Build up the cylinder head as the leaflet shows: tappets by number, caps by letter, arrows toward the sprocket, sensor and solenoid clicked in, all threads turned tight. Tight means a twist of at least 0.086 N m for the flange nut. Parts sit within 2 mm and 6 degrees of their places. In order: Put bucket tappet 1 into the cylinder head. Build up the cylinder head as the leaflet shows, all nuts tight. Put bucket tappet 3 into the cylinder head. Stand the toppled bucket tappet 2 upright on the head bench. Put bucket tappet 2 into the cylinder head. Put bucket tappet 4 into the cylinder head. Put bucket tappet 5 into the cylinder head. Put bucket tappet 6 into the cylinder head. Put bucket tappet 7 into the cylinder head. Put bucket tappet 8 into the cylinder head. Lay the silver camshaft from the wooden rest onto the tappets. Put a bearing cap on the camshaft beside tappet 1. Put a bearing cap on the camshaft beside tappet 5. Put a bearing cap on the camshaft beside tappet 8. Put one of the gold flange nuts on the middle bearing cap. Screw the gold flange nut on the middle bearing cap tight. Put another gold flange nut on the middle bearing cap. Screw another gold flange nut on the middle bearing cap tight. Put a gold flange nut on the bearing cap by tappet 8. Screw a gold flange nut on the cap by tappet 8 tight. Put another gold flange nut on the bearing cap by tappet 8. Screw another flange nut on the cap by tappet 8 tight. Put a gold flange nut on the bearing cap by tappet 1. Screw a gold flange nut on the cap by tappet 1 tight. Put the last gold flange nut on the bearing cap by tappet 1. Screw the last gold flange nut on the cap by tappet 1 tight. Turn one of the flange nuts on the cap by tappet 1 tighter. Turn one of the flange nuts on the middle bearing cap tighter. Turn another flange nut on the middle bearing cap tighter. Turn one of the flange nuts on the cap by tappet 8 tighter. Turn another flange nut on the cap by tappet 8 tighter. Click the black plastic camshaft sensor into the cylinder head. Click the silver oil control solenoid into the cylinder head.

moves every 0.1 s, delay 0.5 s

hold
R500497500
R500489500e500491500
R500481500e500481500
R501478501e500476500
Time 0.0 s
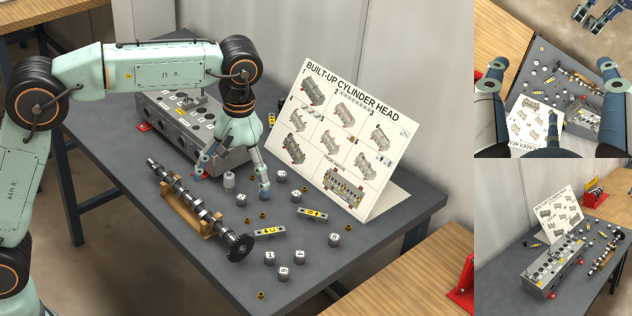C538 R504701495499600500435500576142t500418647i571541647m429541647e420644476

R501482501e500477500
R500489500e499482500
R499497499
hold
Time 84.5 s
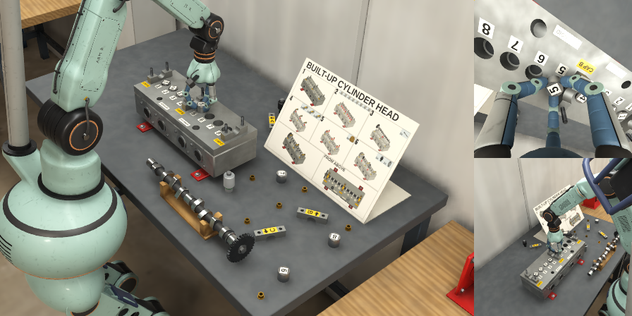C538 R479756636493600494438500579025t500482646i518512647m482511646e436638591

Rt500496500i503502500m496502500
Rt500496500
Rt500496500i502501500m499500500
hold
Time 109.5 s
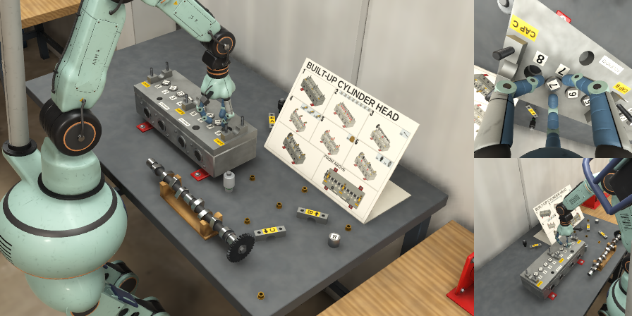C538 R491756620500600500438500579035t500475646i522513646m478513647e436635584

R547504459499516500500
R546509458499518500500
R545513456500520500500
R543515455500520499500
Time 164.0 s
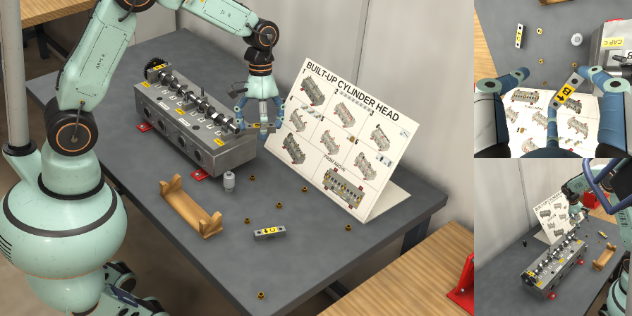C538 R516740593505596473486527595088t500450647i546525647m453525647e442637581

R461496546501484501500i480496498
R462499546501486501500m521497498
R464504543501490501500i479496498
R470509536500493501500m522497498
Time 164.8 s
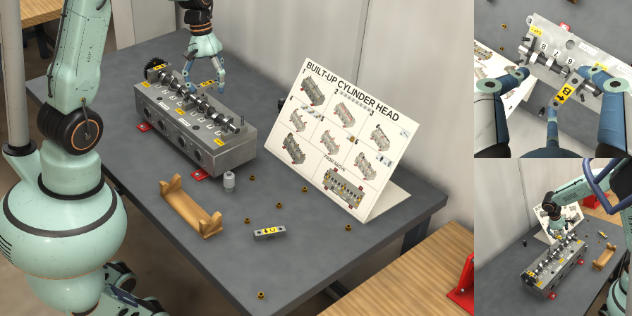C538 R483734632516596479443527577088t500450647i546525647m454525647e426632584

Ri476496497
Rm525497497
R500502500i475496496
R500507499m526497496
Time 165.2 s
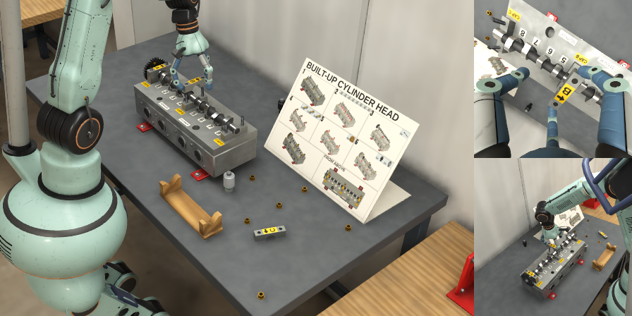C538 R477738639517596479440527576088t500450647i546525647m454525647e427634589

R500511499i474496496
R500510500
R500507500i473496496m527496496
hold
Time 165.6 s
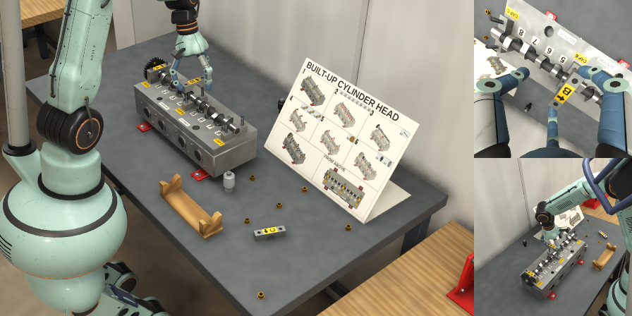C538 R477739639517596479440527576088t500450647i546525647m454526647e427633589

R500501500m528496496
Ri472496495
Rm529495495
Ri471496495
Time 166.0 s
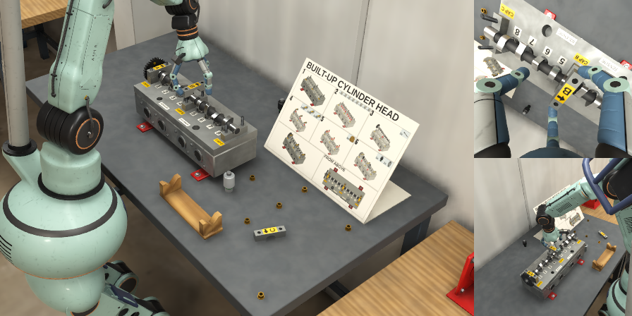C538 R477743639517596479440527576088t500450647i546525647m454526647e428634590

R500502500
R500508500i470496495m530495495
R500513500
R500513500i469496494m531495494
R500510500t500488499i479502498m521501498
Rt500486500i483504500m517504500
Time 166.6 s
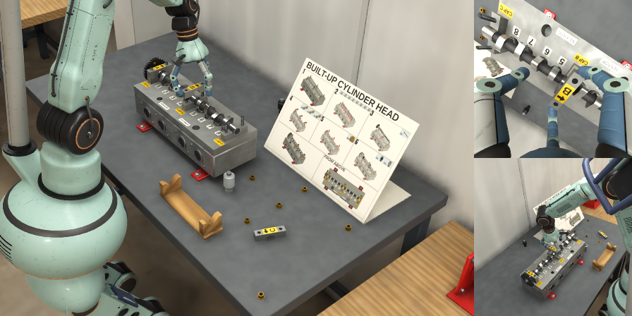C538 R477743639517596479440527576088t500450647i546525647m454526647e428634590

Ri485506500m515505500
R500502501i486506500m513505500
Ri488506500m512505500
Ri490506500m510505500
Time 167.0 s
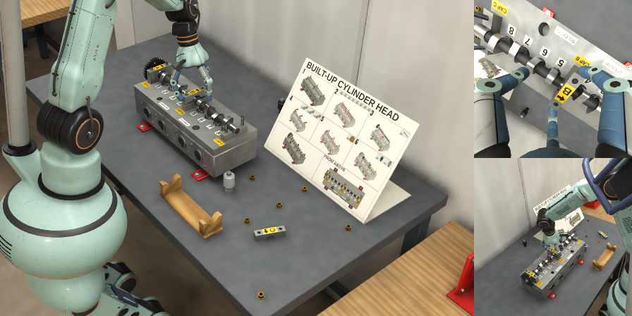C538 R477748639517596479440527576088t500449647i546525647m454526647e429636593

Ri491506500m508505500
Ri493505500m506505500
Ri495505500m504505500
Ri496505500m503505500
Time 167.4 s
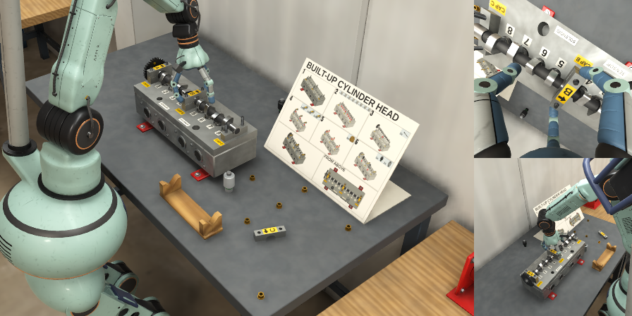C538 R477749639517596479440526576099t500436647i547529647m454529647e429636593

Ri497505500m502504500
Ri498504499m501504499
Ri499504499m498501499
Ri500502499m496499499
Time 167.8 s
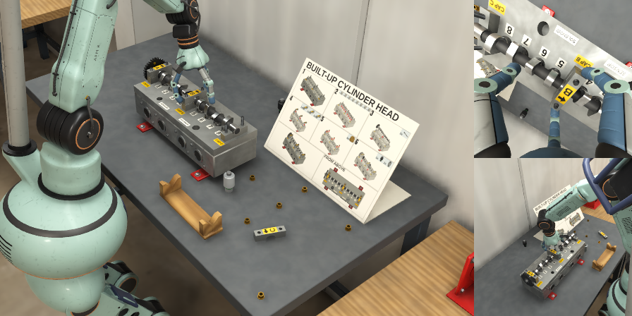C538 R477749639517596479440526576103t500436647i547533648m453533648e430636593

Ri502500500m495498500
Ri506495500m494497500
Ri507494500m495497500
Ri506495500m496498500
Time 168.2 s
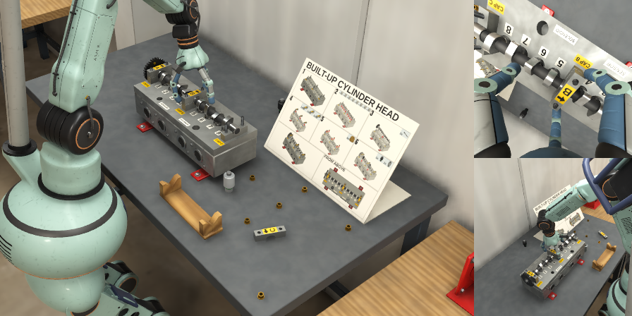C538 R477749639517596479440527576107t500436647i548538647m453537647e430636593

Ri504498500
hold
hold
hold
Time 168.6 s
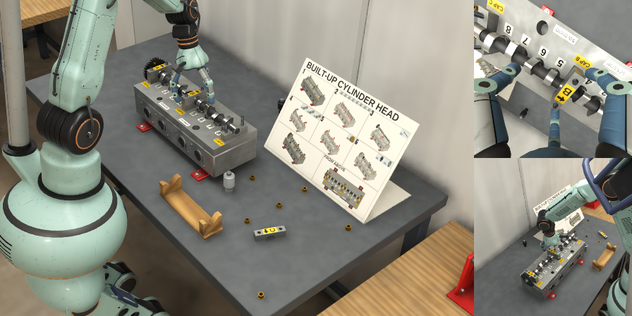C538 R477749639517596479440527576111t500436647i553534647m446533647e430636593

R500488500
R501477497t500501500
R507472484500501500500t500505500i495497500m504497500
R515473468500502500500t500502500i498499500m502498500
R522482455500504500500t500504500i495497501m504497501
R524494450500505500500t500498500i501500500m499500500
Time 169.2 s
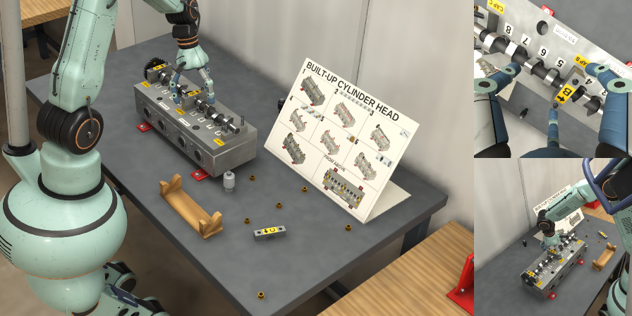C538 R477749639517596479440527576112t500436647i556532647m445533647e429635592

R525501447499506500500t500503500i494496500m505497500
R526505446499507500500t500498499i502501499m499501499
R526508446499507500500
R525510447499507499500
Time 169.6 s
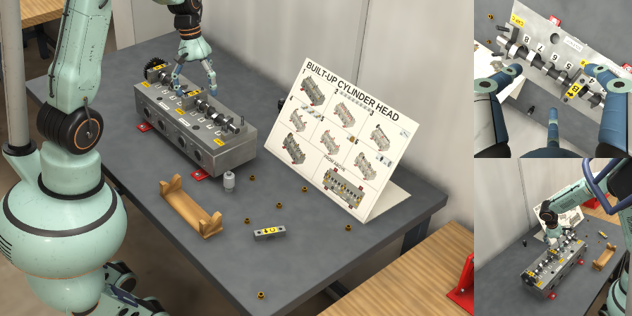C538 R481737629516597480442526577107t500439647i553531647m447531647e425631582

R525512447499508499500m498501500
R525513447499508499500
R526515448499507499500
R526518447499507500500
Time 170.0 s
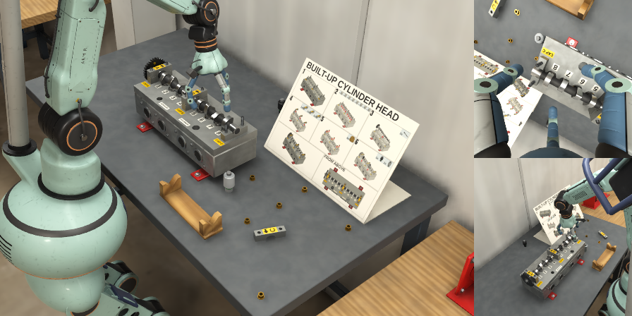C538 R492738606513597479450525583103t500439647i551529647m449530647e425630576

R525519448499508500500
R524521449499507499500
R524523451499506499500
R523526451499506499500
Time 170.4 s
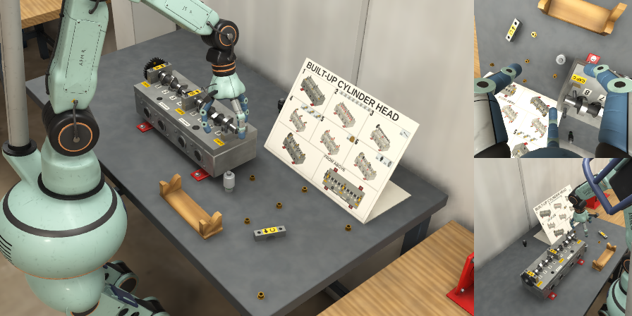C538 R503743583511597477459525588108t500438646i554531646m446531647e431631575

R523529452499506499500
R522532455499504500500
R519537460499503500500
R515538468
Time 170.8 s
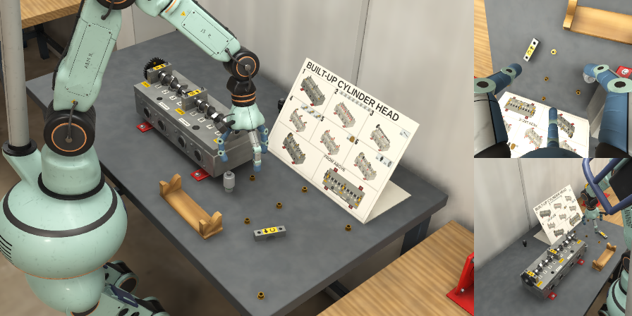C538 R514752560508597476469525592108t500438646i554531646m446531647e444636571

R510532481
R505525492
R501514498
hold
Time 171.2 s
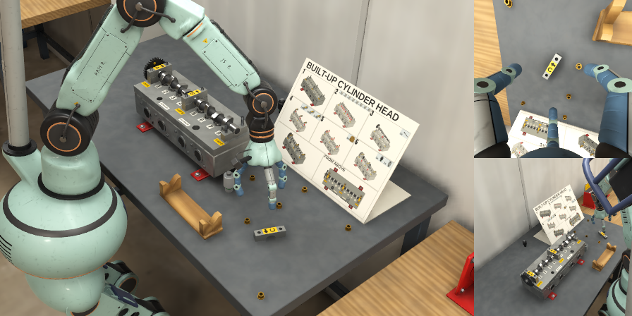C538 R525767538505597476476525594108t500438646i554531646m446531647e460645564

R500501500
hold
hold
hold
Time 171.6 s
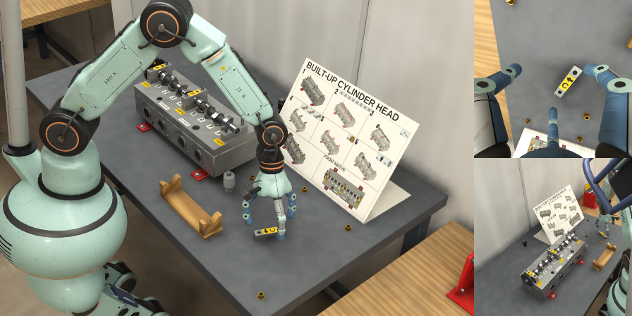C538 R527777533505597475477525594108t500438646i554531646m446531647e467651561

R500510500
R500519500
R500520500
R500515500
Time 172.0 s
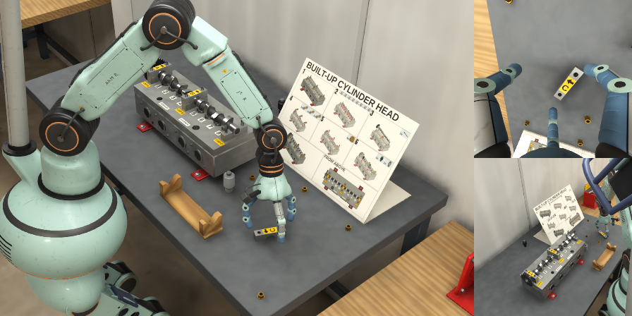C538 R527778533506597475477526594108t500438646i554531646m446531647e467651561

R500508500
hold
R500500500
Rt500508500i494497500m505497500
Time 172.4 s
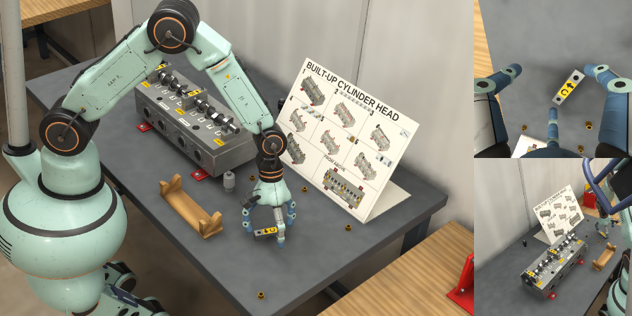C538 R527785533506597475477526594108t500438646i554531646m446531647e471655561

Rt500512500i490494500m510494500
Rt500508500i496497500m504497500
Rt500502500i496498500m503498500
Rt500503500i492496500m507496500
Rt500508500i486492499m514493499
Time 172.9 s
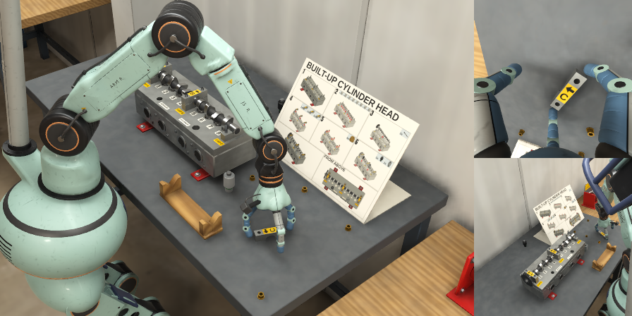C538 R527786533506597475477526594107t500439646i553531646m447531647e472656561

hold
Rt500511499i483492498m517492498
Rt500497500i497502500m504501500
hold
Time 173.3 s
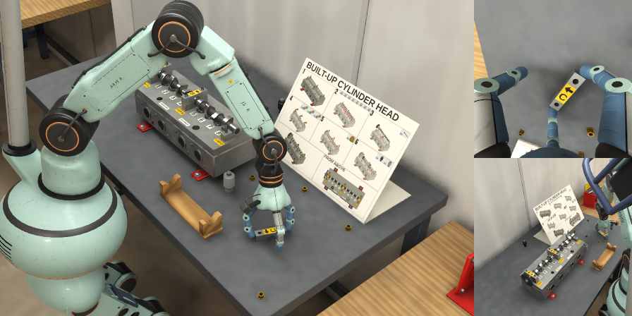C538 R527786533506597475477526594092t500447646i547527646m452527647e472656561

Rt500493501i496504500m505503500
Ri494503500m506502500
Ri493502500m507501500
Rm508500500
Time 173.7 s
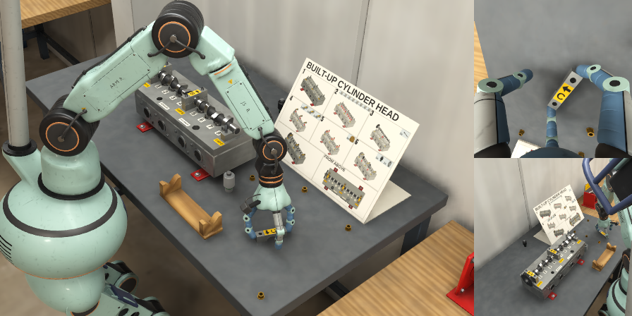C538 R527786533506597475477526594081t500457646i546522646m453522646e472656561

Ri492500500
R499496501i491499500m509499500
R499486504i491498500
R496476513500505500500i490498500m510498499
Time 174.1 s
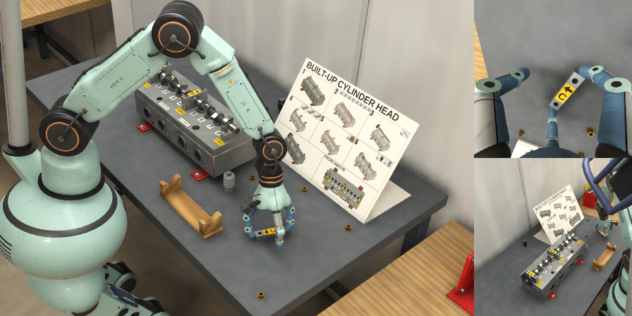C538 R527786533506597475477526594089t500450647i547527646m453526647e472656561

R491471527500517500500i489497500m511498499
R488470538500528500500m512498499
R487471541500536500500i488496500m512498499
R487474538501540500500i487496499m512497499
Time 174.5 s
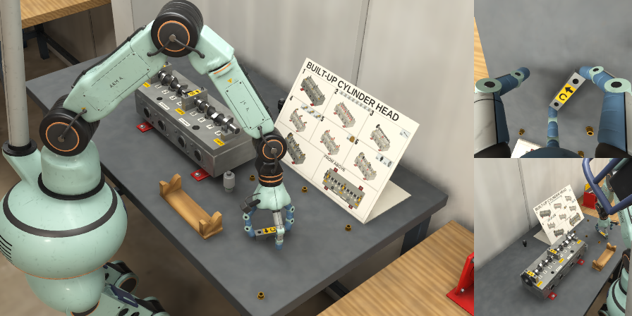C538 R527783533506597475477526594089t500450647i547527647m453527647e470654561

R488476537501542501500m513497499
R489478535501543501500i486496499
R489479532501542501500i485497499m514497499
R489480532501542501500i485497499m515497499
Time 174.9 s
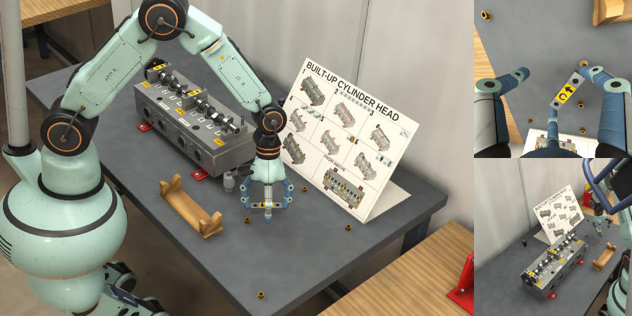C538 R521769550495596474521526594089t500450647i547526647m454526646e463648569

R490481532501542500500i484497499
R489481531501542500500i484497498m516496499
R489481531501542501500i483497498
R489482531502542501500m517496499
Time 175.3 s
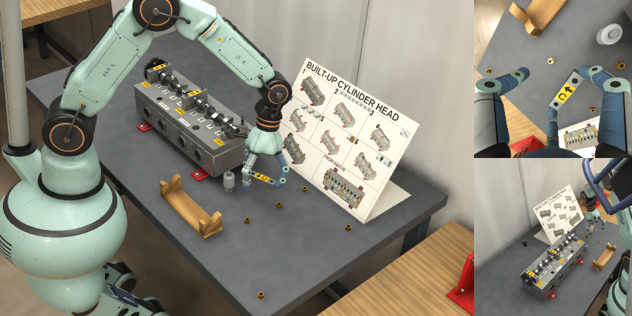C538 R516759565481597482573526563088t500450647i547526647m454526646e459645573

R489482532502542500500i482497498
R488481534501543500500m518496498
R486481535501542501500i481497498m519496498
R486481538501540500500m520496498
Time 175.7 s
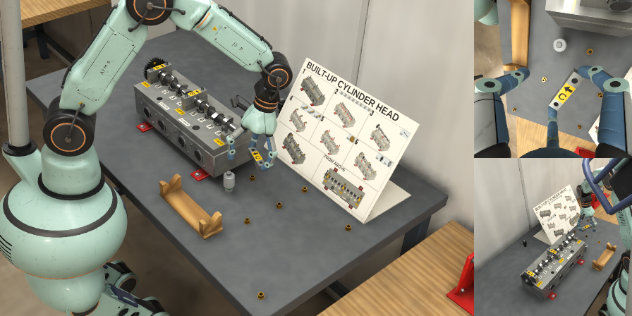C538 R511752577475597495595526516088t500450647i546525647m453526647e455643574

R485482541501538500500
R486486537501530500500i480497498m521496498
R490494528501515500500
R494500517i479497497m522496497
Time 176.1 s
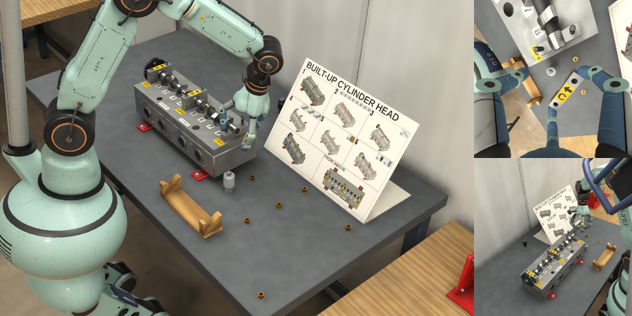C538 R506744593477597511586526456088t500450647i546525647m453525647e446638575

R498501507
Ri478496497m523496497
hold
Ri477496497m524496497
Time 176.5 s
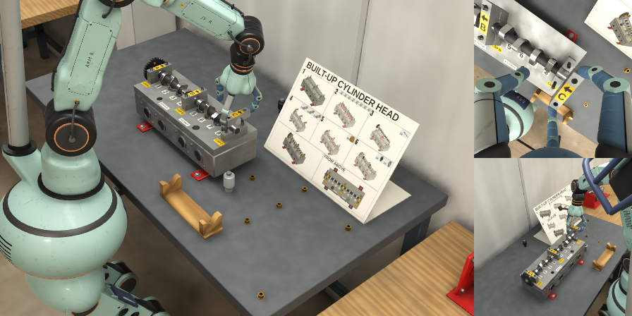C538 R500738608484597520560525424087t500450647i546525647m454525647e437634576

R500502500500501500500
R500507500i476496497m525496497
R501510500i476496496m525496496
R500510500499500501500i475496496m526496496
R500507500
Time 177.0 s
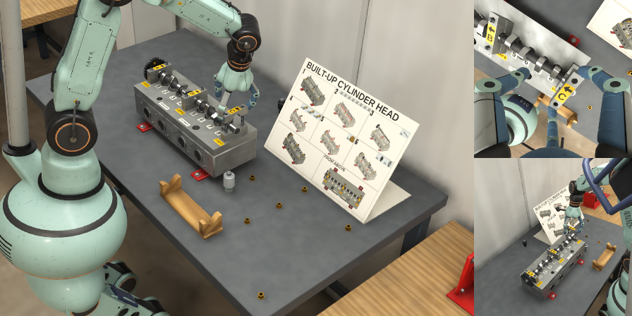C538 R499738610484597520560526424087t500450647i546525647m454525647e437634576

R500503500i474496496m527496496
hold
Ri473496496m528496496
hold
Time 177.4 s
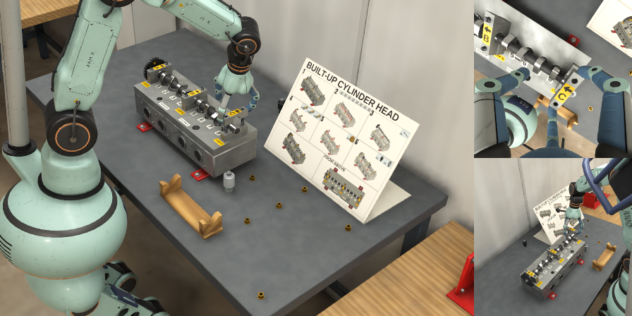C538 R499742610484597520559526424087t500450647i546525647m454525647e439635577

R500503500i472496495m529496495
R500508500
R500512500
R500513500i471496495m530496495
R500510500t500488500i481503499m520502499
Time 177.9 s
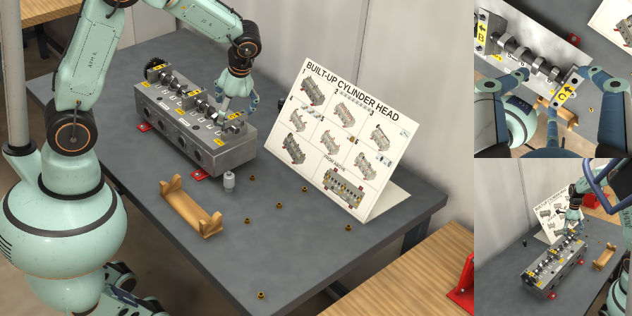C538 R499743610484597520559526423087t500450647i546525647m454525647e439635577

R500505500t500485500i485505500m516505500
Ri487506500m514505500
Ri488506500m513506500
Ri490506500m511505500
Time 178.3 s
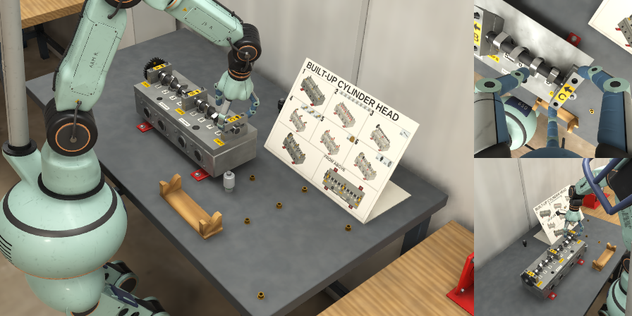C538 R499747610484597520559526423087t500450647i546525646m454525647e442636578

Ri492506500m509506500
Ri494506500m507505500
Ri495505500m506505500
Ri497505500m504505500
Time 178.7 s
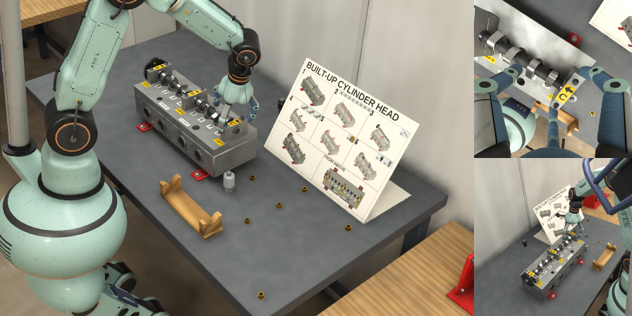C538 R499748610484597520559525423099t500436647i546528647m454528647e442636578

Ri498505500m503505500
Ri499505500m502504500
Ri501502500m499501500
Ri502499500m498500500
Ri507496499m496499499
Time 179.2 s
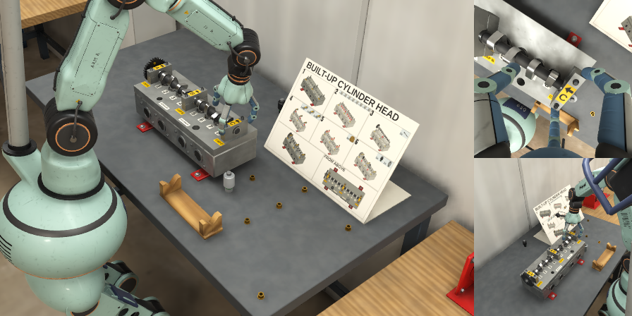C538 R499749610484597520559526423104t500435647i547533648m453533648e442636578

Ri507496499m494497499
Ri506497499m493497499
hold
Ri502499500m497499500
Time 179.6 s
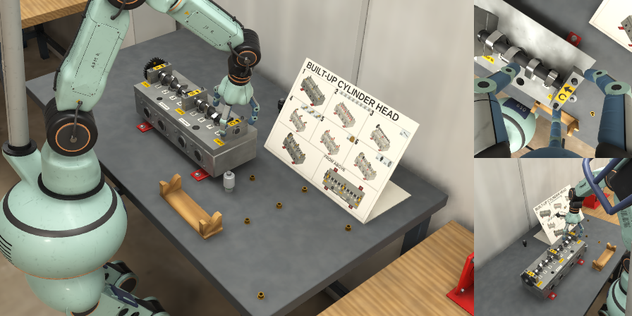C538 R499749610484597520559526423107t500435647i548538647m453536648e442636578

hold
hold
hold
R500493500
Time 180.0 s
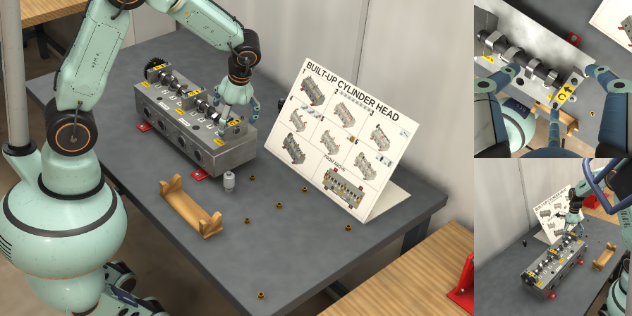C538 R499749610484597520559525423112t500435647i555533647m446533647e442636578

R501485499t500507500i495497500m504497500
R506482494t500513500i490494500m510494500
R514484489500499499500i490494500
R523493481499497499500i490494500m510494500
R530503476498495499500t500503500i490494500m510494500
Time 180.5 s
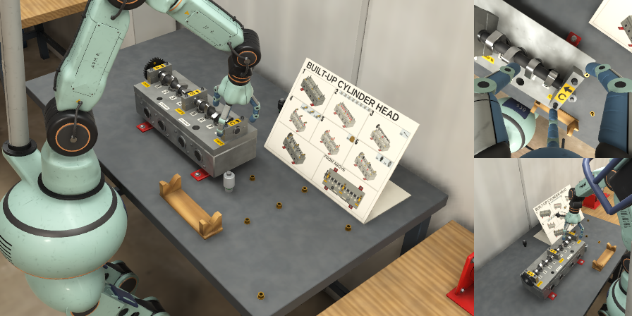C538 R499748610484597520559525423113t500435647i556532647m444533647e441636578

R533509474498494498500t500503500i490494500m510494500
R534512473498493498500t500505500i490494500m510494500
R533513473497492498500t500507500i490494500m510494500
R532514474497492497500t500511500i489494500m511494500
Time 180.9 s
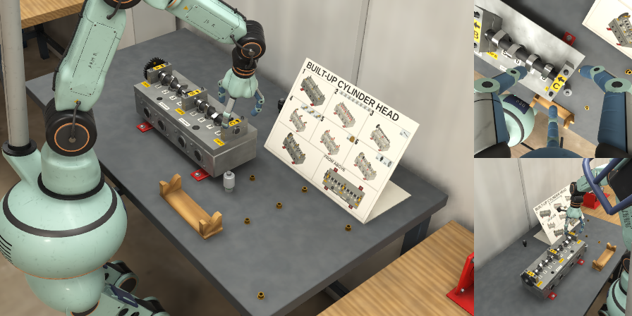C538 R505742605484597519561524425090t500448647i546527647m454527647e442636576

R531515474497492496500t500512500i489494500m511494500
R531515474497491496500t500512500i489494500m511494500
R531515475497491496500t500513500i489494500m511494500
R532516474497491496500t500513500i495497500m505497500
